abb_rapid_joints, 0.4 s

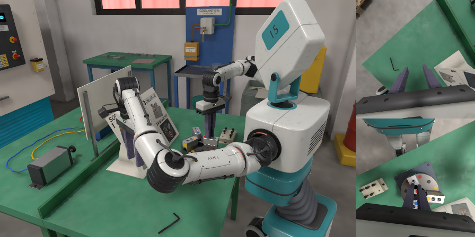R joints 116 7 -91 96 116 -89 -79, 349 44 138, 0 0 -100, 20 98 0, 11. L joints 136 74 -108 97 106 -115 -75, 379 440 199, 0 0 -100, 99 -16 0, 50. Torso joints 280. Base. Camera -234 885 697, 61 -67 -42, -74 -67 -2
T_ROB_R: MoveAbsJ [116.2,6.5,-90.7,96.3,116.1,-89.3,-79.2], vmax, fine, tool0;
T_ROB_R: g_MoveTo 10.6;
T_ROB_L: MoveAbsJ [136.0,74.0,-107.5,96.8,106.1,-115.1,-74.8], vmax, fine, tool0;
T_ROB_L: g_MoveTo 49.6;
Set_torso [279.9];
Set_base [0.0,0.0,0.0];

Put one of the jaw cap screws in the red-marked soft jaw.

T_ROB_R: MoveAbsJ [122.6,6.1,-97.5,96.2,121.9,-83.5,-33.1], vmax, fine, tool0;
T_ROB_R: g_MoveTo 0.0;
T_ROB_L: MoveAbsJ [136.0,73.9,-107.5,96.6,106.1,-115.1,-74.8], vmax, fine, tool0;
Set_torso [278.9];
Set_base [-0.1,0.0,0.0];
